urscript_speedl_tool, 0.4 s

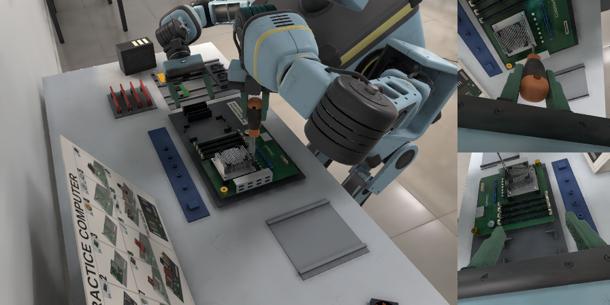R -106 602 904, 33 57 -75, -92 0 -40, 90. L 50 516 712, 1 100 0, 98 -1 -19, 31. Base. Camera 732, -1 66 75, 100 2 0

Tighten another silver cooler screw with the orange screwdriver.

speedl(in_tool([0.000, 0.000, 0.000, 0.00, 0.00, 0.00]), a=5) # right
rq_move(46) # right
speedl(in_tool([-0.001, 0.001, 0.000, 0.00, 0.01, -1.72]), a=5) # left
rq_move(255) # left
set_base([0.000, 0.000, 0.000])
